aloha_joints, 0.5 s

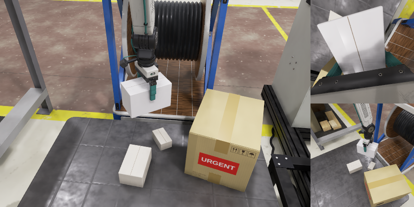R joints 2 72 126 1 -18 53, 562 -44 470, 0 -1 -100, -84 -55 1, 99. Camera 1382 76 1049, -78 -8 -62, -10 99 0
[0.039, 1.253, 2.204, 0.017, -0.313, 0.933, 0.90]

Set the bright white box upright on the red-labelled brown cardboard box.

[-0.286, 1.121, 2.238, -0.010, -0.222, 0.991, 0.87]
